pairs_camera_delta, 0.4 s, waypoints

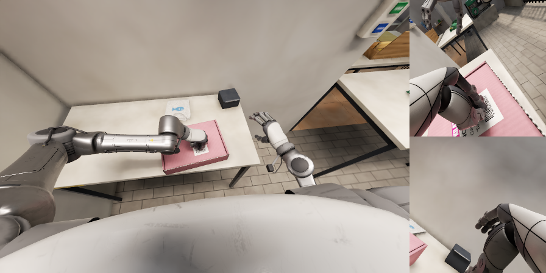R 228 -42 622, -28 -25 93, -25 -91 -32, 81, tips 11 2 134, 25 99 135, 7 99 135, -12 100 132. L -26 57 706, 0 51 86, -97 22 -12, 0, tips 17 -43 133, 25 -53 135, 7 -53 134, -11 -56 131. Base. Camera 723, 0 -51 -86

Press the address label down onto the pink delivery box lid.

R: position x=+0 y=+0 z=+0 grip=+1 thumb thumb_x=+0 thumb_y=+0 thumb_z=+0 index index_x=+0 index_y=+0 index_z=+0 middle middle_x=+0 middle_y=+0 middle_z=+0 ring ring_x=+0 ring_y=+0 ring_z=+0 | L: position x=+3 y=+15 z=-3 rotation rx=-0.2 ry=+0.0 rz=+0.1 thumb thumb_x=+1 thumb_y=-3 thumb_z=+0 index index_x=+1 index_y=-2 index_z=+0 middle middle_x=+0 middle_y=+0 middle_z=+0 ring ring_x=+0 ring_y=+0 ring_z=+0 | base forward=+0 left=+0 turn_left=+0.0
